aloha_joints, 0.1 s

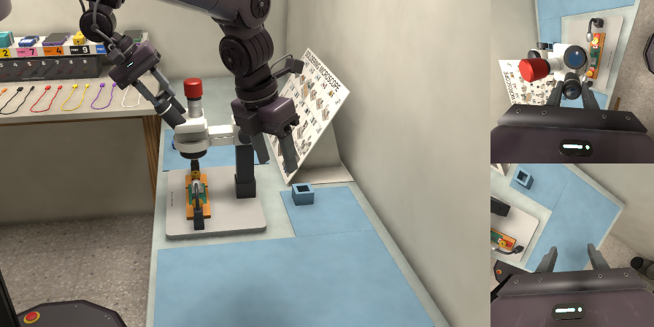R joints 85 33 -106 74 -60 -9 -85, 619 -200 266, 26 0 -97, 57 -81 15, 60. L joints 92 31 -124 127 -61 -53 -91, 409 111 279, 57 -2 -82, -82 2 -57, 35. Torso joints 884. Base. Camera 478 -889 655, 10 86 -49, 99 -12 -1
[1.601, 0.540, -2.164, 2.220, -1.073, -0.930, -1.582, 0.32, 1.489, 0.575, -1.843, 1.287, -1.046, -0.152, -1.484, 0.54, 0.884, 0.000, 0.000, 0.000]

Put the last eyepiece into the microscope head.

[1.599, 0.539, -2.166, 2.213, -1.063, -0.928, -1.592, 0.43, 1.488, 0.572, -1.843, 1.282, -1.046, -0.150, -1.486, 0.54, 0.884, 0.000, 0.000, 0.000]
